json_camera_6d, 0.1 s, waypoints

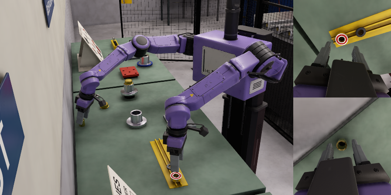R -306 99 1474, -25 83 49, 25 -44 86, 50. L 106 227 1082, 4 90 44, 30 -43 85, 58. Base. Camera 766, -4 -90 -44
{"right": {"position": [-0.306, 0.099, 1.474], "rotation": [-0.935, -0.340, 0.096, 0.248, -0.438, 0.864], "gripper": 0.050}, "left": {"position": [0.106, 0.227, 1.082], "rotation": [-0.953, -0.098, 0.285, 0.299, -0.429, 0.853], "gripper": 0.058}, "base": [0.000, 0.000, 0.000]}

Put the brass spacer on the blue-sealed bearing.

{"right": {"position": [-0.311, 0.115, 1.483], "rotation": [-0.935, -0.342, 0.095, 0.248, -0.437, 0.865], "gripper": 0.050}, "left": {"position": [0.106, 0.226, 1.082], "rotation": [-0.954, -0.100, 0.282, 0.297, -0.425, 0.855], "gripper": 0.058}, "base": [0.000, 0.000, 0.000]}
